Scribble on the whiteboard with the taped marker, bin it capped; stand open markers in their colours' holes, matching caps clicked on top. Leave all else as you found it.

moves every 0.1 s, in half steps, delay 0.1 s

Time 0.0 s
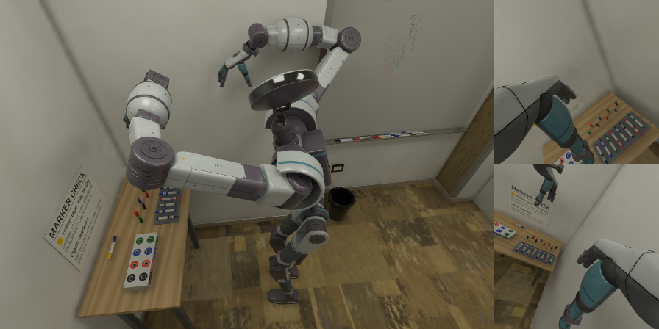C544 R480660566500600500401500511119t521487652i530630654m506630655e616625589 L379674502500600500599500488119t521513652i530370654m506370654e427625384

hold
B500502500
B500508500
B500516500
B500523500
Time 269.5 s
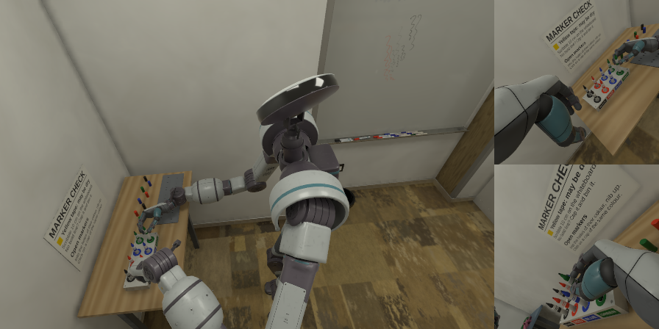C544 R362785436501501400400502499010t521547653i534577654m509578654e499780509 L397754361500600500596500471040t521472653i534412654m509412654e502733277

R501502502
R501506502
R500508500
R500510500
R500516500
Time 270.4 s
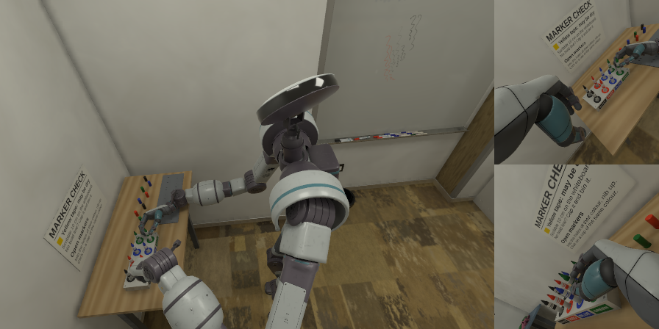C544 R362791436501503400400502499010t521547653i534577654m509578654e499781508 L397754361500600500596500471040t521472653i534412654m509412654e502733277

R501514502511500500500
R500508500
hold
hold
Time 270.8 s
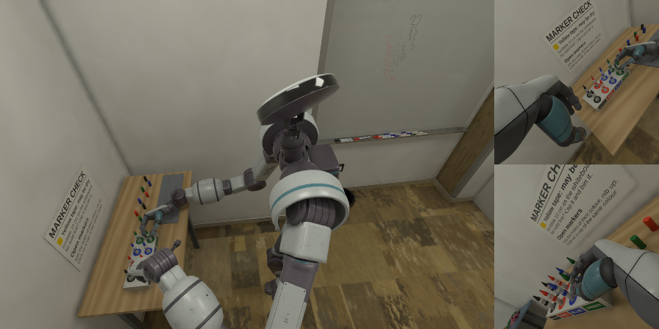C544 R362794436501510401400503499009t521547653i534577654m509577654e499780511 L397754361500600500596500471040t521472653i534412654m509412654e502733277

hold
hold
Rt501505498i500497499m500498499 L481498490501506504500
R501500502t500502500i500499500m500499500 L460498479506514509500
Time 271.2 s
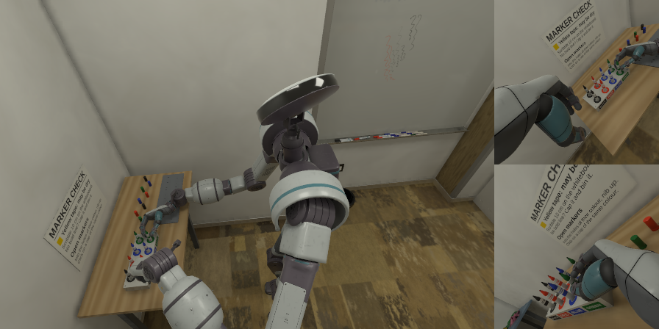C544 R362794436501510401400503499009t521547653i534577654m509577654e499780511 L397754361499600500595501470040t521472653i534412654m509412654e502733277

Rt500499500i500501500m500501500 L435500465507520512500
R500498504 L419500457510526515500
R498482516t500499500i500501500m500501500 L410498451512528519500
R498466527503498501500i500501500m500501500e497486537 L408498452511526522500
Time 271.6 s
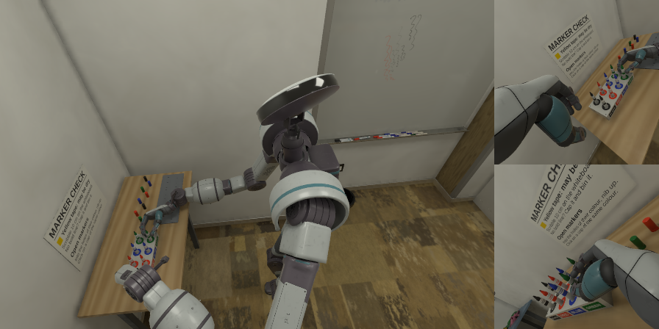C544 R362793437501510401400503499012t521546654i534578654m509578654e499780511 L382754353491599507589511455040t521472653i534412654m509412654e501731276

R494462534516498502500t500495500i500504500m500504500 L409498454509526522500
R489466537529498504500t501489500i500507500m500507500 L412500455508526520500
R483472534536496503500t501486500i500510500m500509500 L430498465507520517500
R481482529536496503500t501486500i500511500m500511500 L454502477503512512500
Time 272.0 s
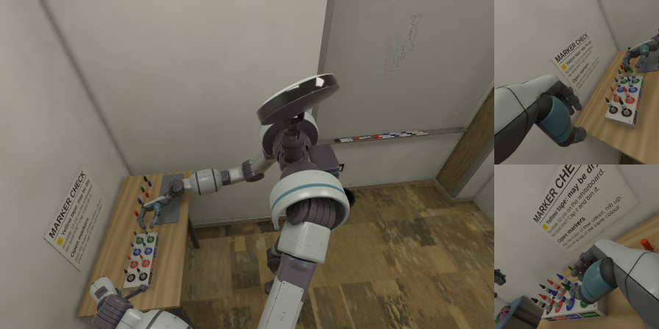C544 R360786444502525403400501498024t521539654i534583654m509583654e496775523 L362753344479596516575527440040t521472653i534412654m509412654e496731278

R480486527536496503500t500489500i500509500m500509500 L479500489
R482488524538494504500i500505500m500505500 L494500496
R480490525538496504500i500501500m500501500
R480494525538496504500i500498500m500498500
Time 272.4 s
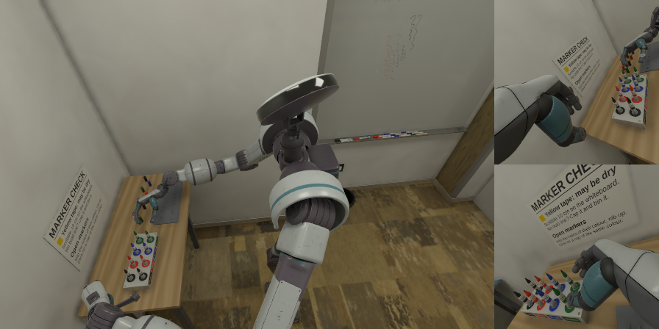C544 R356785450504551414400499495046t521527654i534594655m509593654e489765535 L358753342476595518572530438040t521472653i534412654m509412654e493732280

R479496523538496504500m500497500
R478494521537496503500i500497500
R480498521537496503500
R479498519538496504500
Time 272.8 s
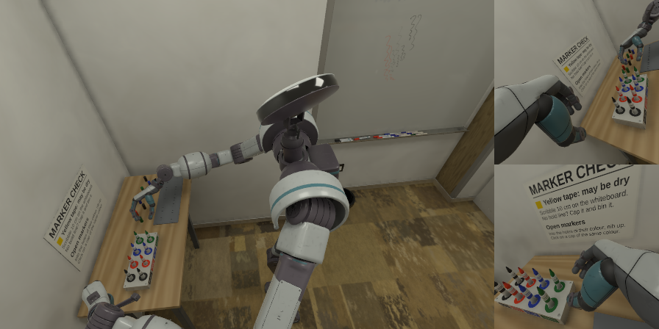C544 R351785456504572431400498492044t521526654i534591655m509590654e481756541 L358753342476595517572530438040t521472653i534412654m509412654e493732280

R479498519538496504500
R480498521538496504500
R480504521538496504500
R481508518537496503500
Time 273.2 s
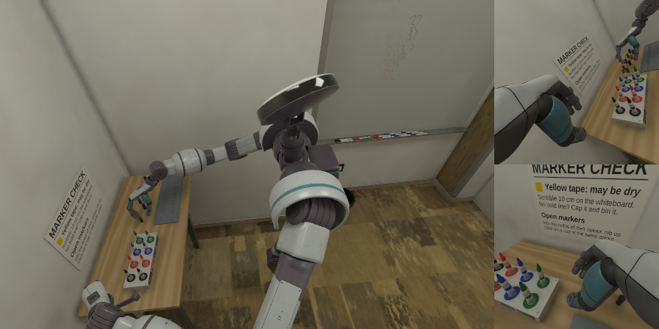C544 R347786461503589454401498488044t521526654i534590654m509590654e473750543 L358753342476595517572530438040t521472653i534412654m509412654e493732280

R482510515537496503500
R482512515538496504500
R485518512538496504500
R489522511536496503500
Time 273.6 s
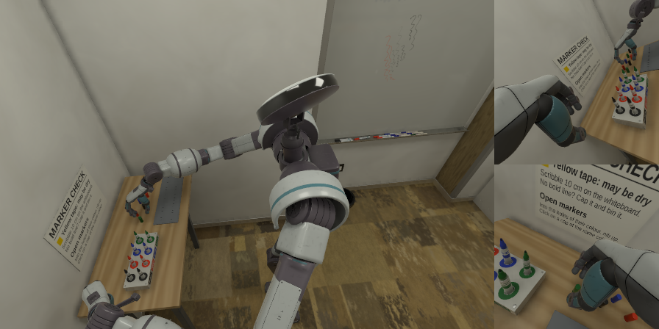C544 R343789466502598481401499485044t521526654i534590654m509590654e467746541 L358753342476595517572530438040t521472653i534412654m509412654e493732280

R494518507529496504500
R497514503520498503500
hold
hold
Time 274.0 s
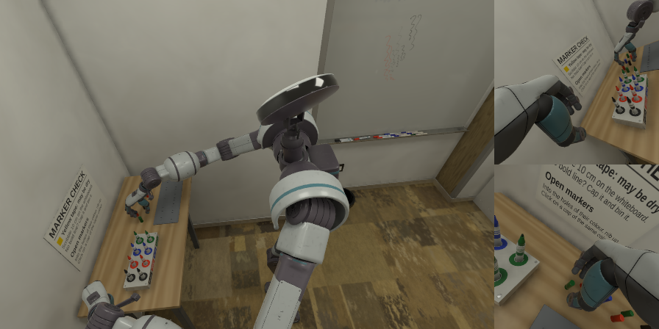C544 R341793468500600499402500482044t521526654i534590654m509590654e463745538 L358753342476595517572530438040t521472653i534412654m509412654e493732280

hold
R482520503t500504500i500497500m500497500
R467540504t500506500i500495500m500495500 L500500500
R473550502m500495500e488502479
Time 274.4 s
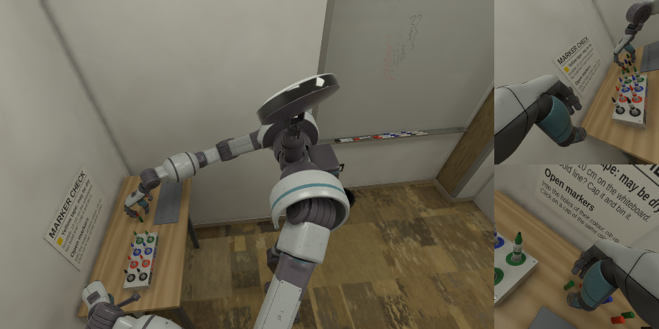C544 R339796469500600499402500482041t521527654i534588655m509589654e462745537 L358753342475595517572530438040t521472653i534412654m509412654e493732280

R485548500t500505500i500495500m500495500
R496538501t500505500i500495500m500495500
R503532501t500505500i500495500m500495500
R500516500t500505500i500495500m500495500
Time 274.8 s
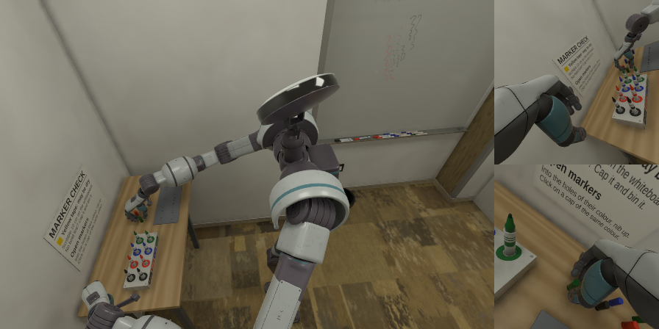C544 R336805469500600499402500482027t521534654i534582655m509582654e461746533 L358753342476595517572530438040t521472653i534412654m509412654e493732280

Rt500505500i500495500m500495500
R500502500t500505500i500495500m500495500
Rt500505500i500495500m500495500
Rt500505500i500495500m500495500
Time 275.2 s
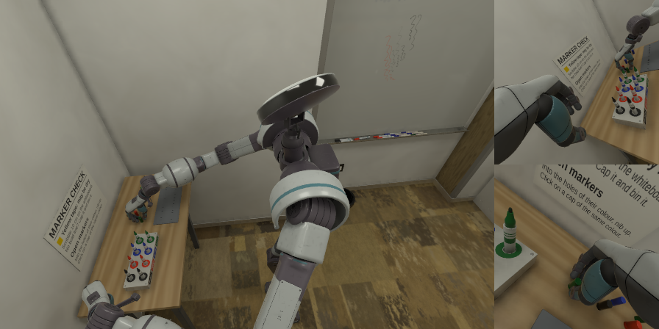C544 R336807469500600499402500482015t522540654i534576655m509576655e461747532 L358753342476595517572530438040t521472653i534412654m509412654e493732280

Rt500505500i500495500m500495500
R500500500t500506500i500495500m500495500
Rt500502499i500499499m500499499
R500500500t500506498i499498499m500498499
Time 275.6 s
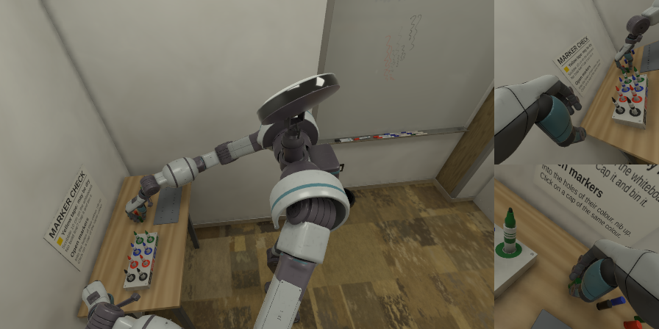C544 R336806469500600499402499482008t522543654i534572655m509572655e461747532 L358753342476595517572530438040t521472653i534412654m509412654e493732280

R500492500t501510496i499496498m499497497
R500478500t501512496m499495498
R500462500
R502448499502498499500i499494498m500495498
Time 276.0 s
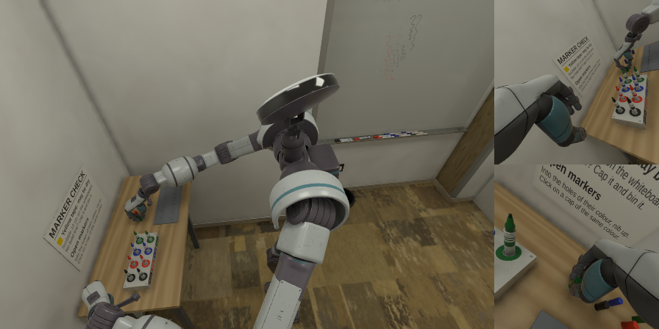C544 R336803469500600499402499483006t522545653i534572655m509572654e461746533 L358753342476595518572530438040t521472653i534412654m509412654e493732280

R507424491502496499500
R514404480500494500500
R528402461499494498500
R541414445499494498500e486480508
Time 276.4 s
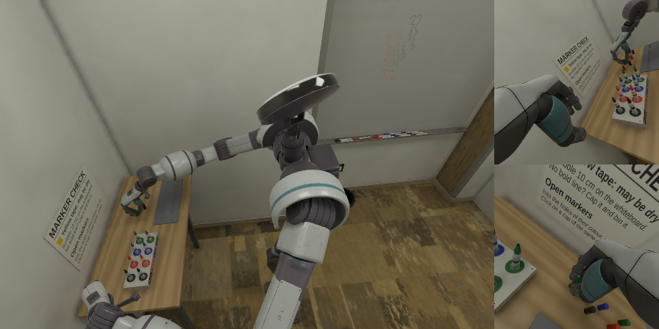C544 R338786466499600500402499479006t522545653i534572654m509572654e459742536 L358753342476595518572530438040t521472653i534412654m509412654e493732280

R548424436499492498500
R550428431499492498500
R554438423501492497500
R559454419501492497500
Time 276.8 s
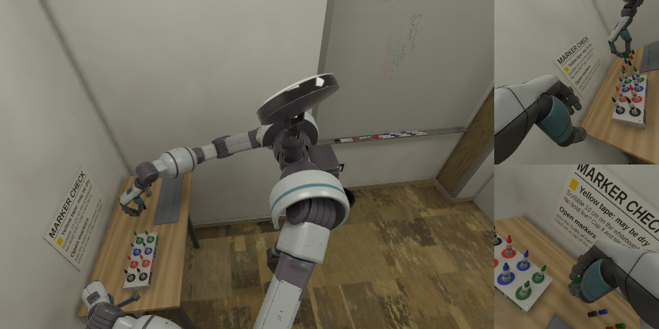C544 R349769452499600500403499474006t522545653i534572654m509572654e457739537 L358753342476595518572530438040t521472653i534412654m509412654e493732280

R562480416499492498500
R559506419499492498500
R539528446500494500500
R517536476500496500500
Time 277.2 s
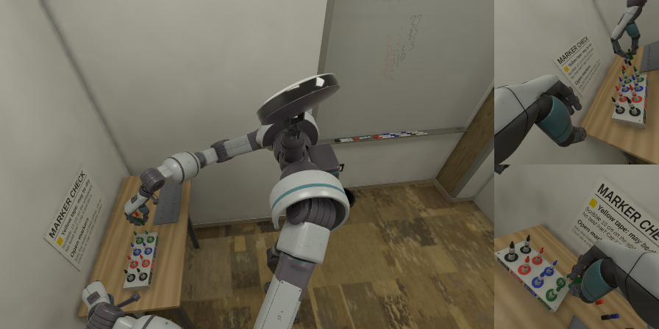C544 R362767435500600500405500469006t522545653i534572654m509572654e456742531 L358753342476595518572530438040t521472653i534412654m509412654e493732280

R503526497
R498508501
hold
hold
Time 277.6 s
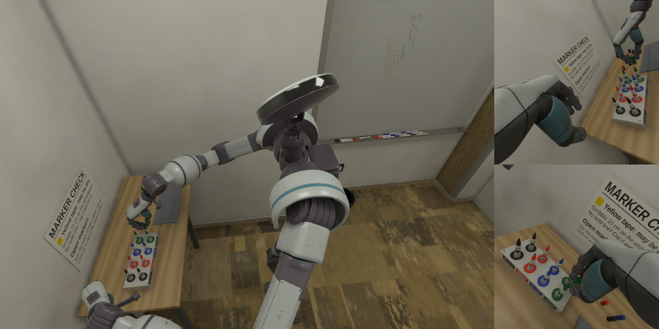C544 R362771434500600500405500468006t522545653i534572654m509572654e457744530 L358753342476595517572530438040t521472653i534412654m509412654e493732280

R499510498499500503500
R495520498496500506500
R495528498e510508505
R497528499
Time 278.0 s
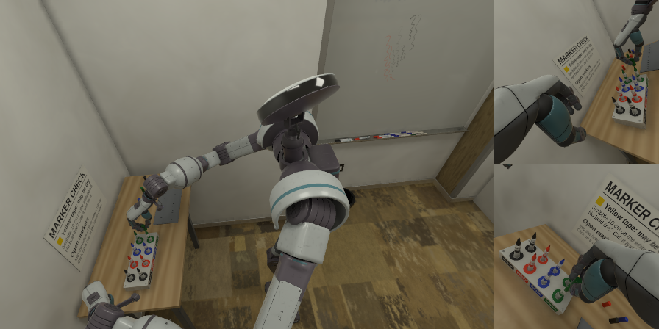C544 R362774433498600498405497468006t522545653i534572654m509572654e458746530 L358753342476595518572530438040t521472653i534412654m509412654e493732280

R500526500
R502530499
R500526500
R500520500
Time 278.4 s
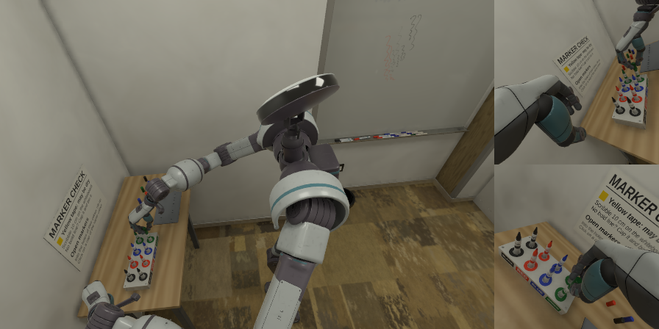C544 R362780433497600498405497468006t522545653i534572654m509572654e460747530 L358753342476595517572530438040t521472653i534412654m509412654e493732280

R500514500
R502510499
hold
R500506500
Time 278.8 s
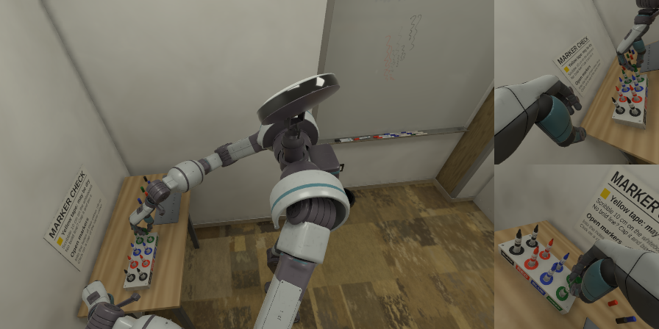C544 R362782433497600498405496468006t522545653i534572654m509571654e461748530 L358753342476595517572530438040t521472653i534412654m509412654e493732280

R498498501
R500490500
R500490500
hold
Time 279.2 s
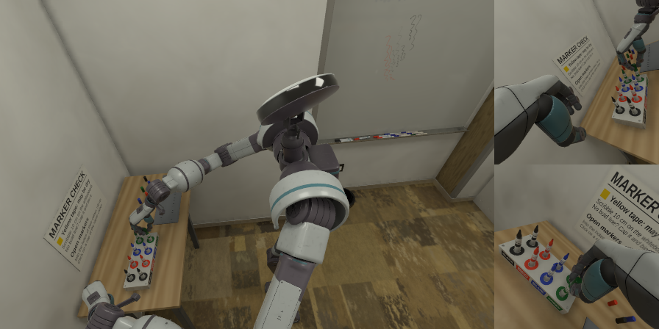C544 R362781433497600498405497468006t522545653i534572654m509571654e461748530 L358753342476595518572530438040t521472653i534412654m509412654e493732280

hold
hold
R500506500t500507498i499495499m500497499
R500510500t500502500i500498500m500499500
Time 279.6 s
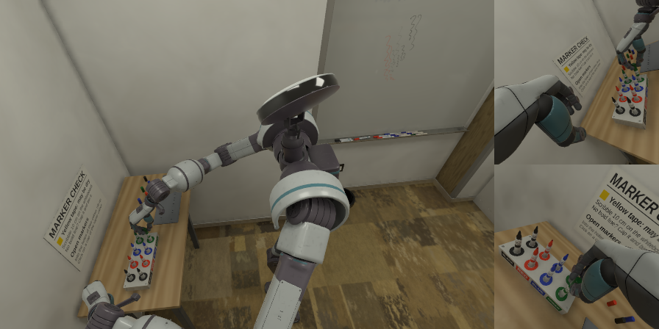C544 R362781433497600498405497468006t522545653i534572654m509571654e460748530 L358753342476595517572530438040t521472653i534412654m509412654e493732280

Rt500499500i500501500m500501500
R500498500
R500482500i500501500m500501500
R500462500t500499500i500501500m500501500
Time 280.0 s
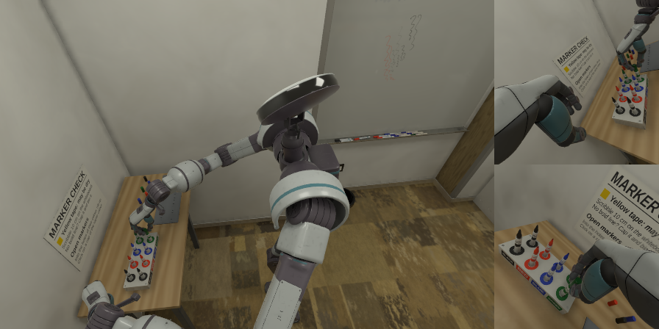C544 R362781433497600498405497468009t522543653i534573655m509573654e461748530 L358753342476595517572530438040t521472653i534412654m509412654e493732280

R498448501t500497500i500503500m500503500
R497448508t500492500i500508500m500508500
R486456542500502500500t500490500i499510500m500510500
R472470577499504498500t500488500i499511500m500511500e503468546
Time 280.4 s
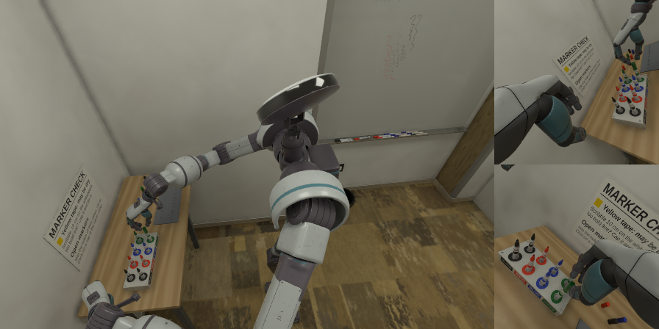C544 R361770434497600498405496468019t522539653i535578655m509578654e458745531 L358753342476595518572530438040t521472653i534412654m509412654e493732280

R466494599501504497500t500489500i499510500m500510500
R462512607500504500500
R462522607500506500500
R464524604
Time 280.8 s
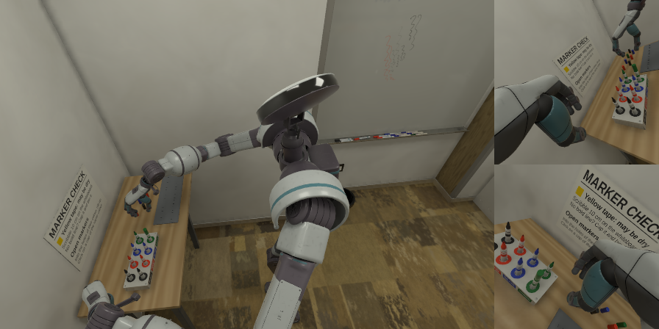C544 R354770456498600499404497471042t522527653i533590655m509590654e461740541 L358753342476595518572530438040t521472653i534412654m509412654e493732280

R463524603502504499500
R464526604501506497500
R464524606500506500500
R464524604500504500500e514480531
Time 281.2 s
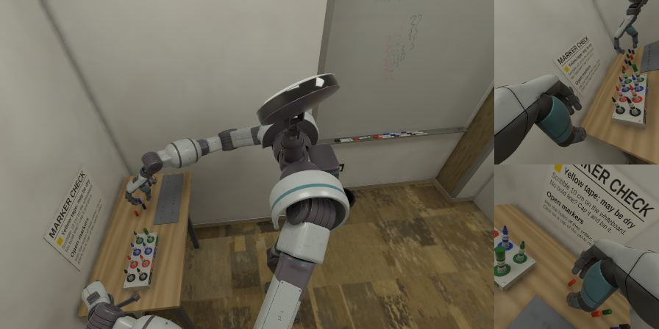C544 R345775478499600499403499475043t521526653i533590655m509590654e465737549 L358753342476595518572530438040t521472653i534412654m509412654e493732280

R464526604500504500500
R464524604500506500500
R465526604502506499500
R465526602502506499500
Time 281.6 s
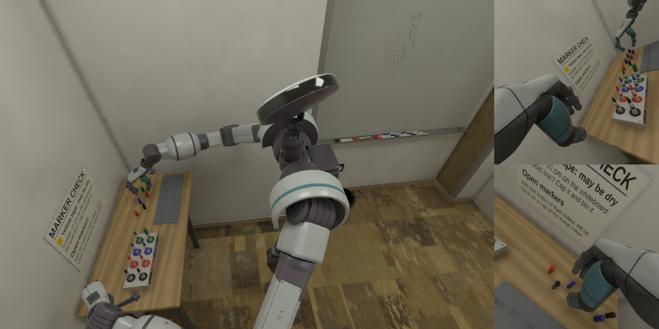C544 R337781501500600499402500478043t521526653i533590655m509590654e467733554 L358753342476595517572530438040t521472653i534412654m509412654e493732280

R466536599
R469546591501504502500
R479544566503504501500
R489536537503504501500
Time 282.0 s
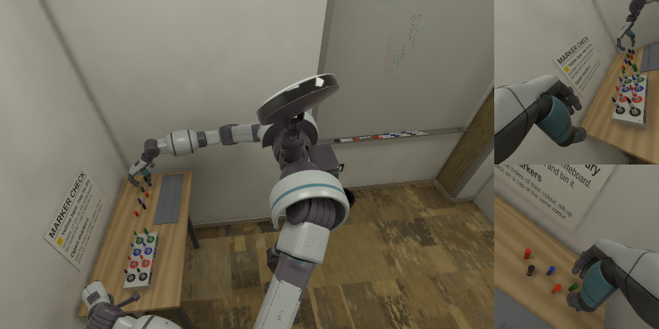C544 R330789522500600499402500481043t521526653i533590655m509590654e466731554 L358753342476595517572530438040t521472653i534412654m509412654e493732280

R494520513
hold
hold
hold
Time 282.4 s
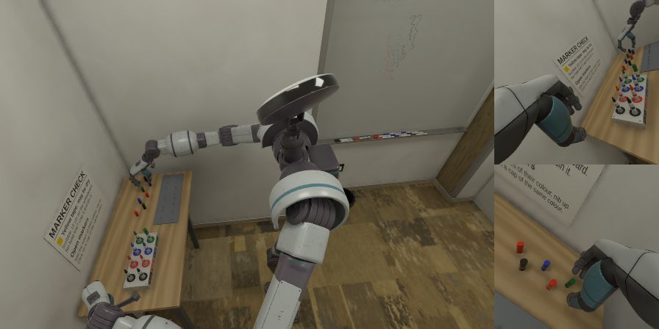C544 R329793525500600500402500482043t521526653i533590655m509590654e466732553 L358753342476595517572530438040t521472653i534412654m509412654e493732280

R479522502t500503500i500498500m500498500
R460542503t500506500i500494500m500495500
R463552499
R480548499t500505500i500494500m500495500
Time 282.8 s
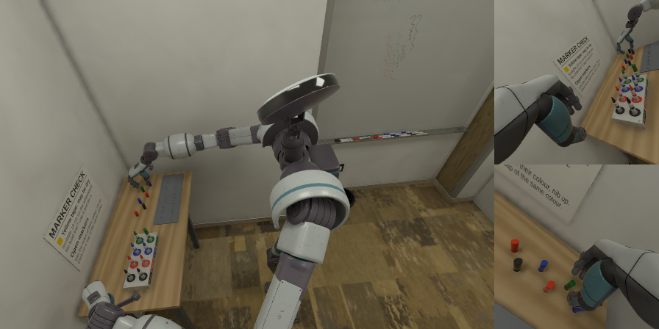C544 R324799525500600500402500482037t522530653i533587655m509587654e462733549 L358753342476595517572530438040t521472653i534412654m509412654e493732280

R495538498t500504500i500494500m500495500
R500526500t500504500i500494500m500495500
R500514500t500504500i500494500m500495500
R500508500t500504500i500494500m500495500
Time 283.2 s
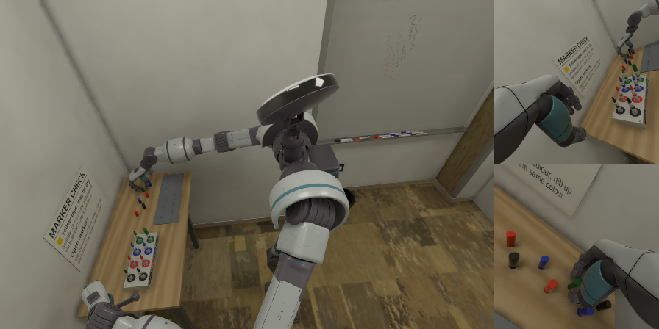C544 R323806525500600500402500482025t522535653i533579655m509581654e459735544 L358753342475595517572530438040t521472653i534412654m509412654e493732280

Rt500504500i500494500m500495500
Rt499504500i500494500m500495500
Rt499504500i500494500m500495500
Rt500505500i500494500m500495500
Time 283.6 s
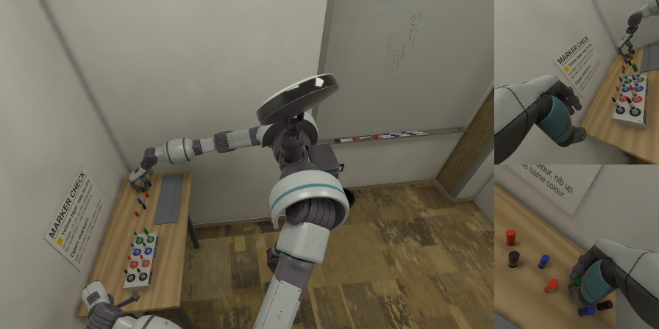C544 R322807525500600500402500482014t521539653i533572655m509575654e459736544 L358753342476595517572530438040t521472653i534412654m509412654e493732280

Rt500505500i500494500m500495500
Rt501500500i500498499m500495500
R500500500t500503499i500497499m500499499
R500492500t501508497i499496498m500498498
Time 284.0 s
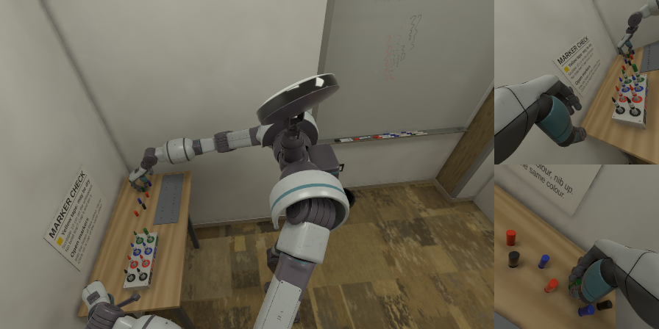C544 R322807525500600500402500482008t521540654i534568655m509570655e460736544 L358753342476595517572530438040t521472653i534412654m509412654e493732280

R500480500t501512496i499495498m500498498e500488511
R500462500t501509498
R501446497i499496499
R504428483499498498500
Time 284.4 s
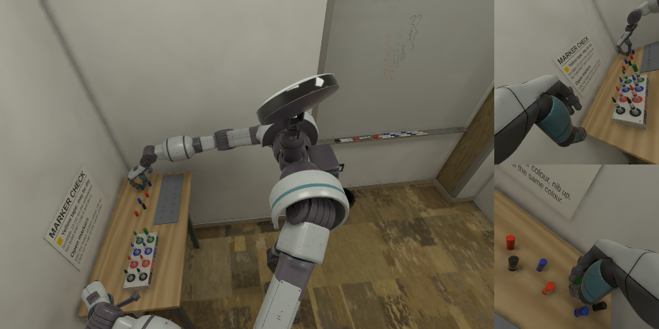C544 R323801525500600500402500482006t522543653i534567655m509571654e460734546 L358753342475595518572530438040t521472653i534412654m509412654e493732280

R508414467499496498500t500507498
R515424438500496500500m499496498
R523446416500496500500t500509497i499495498m499495498
R528464401499496498500t500510497
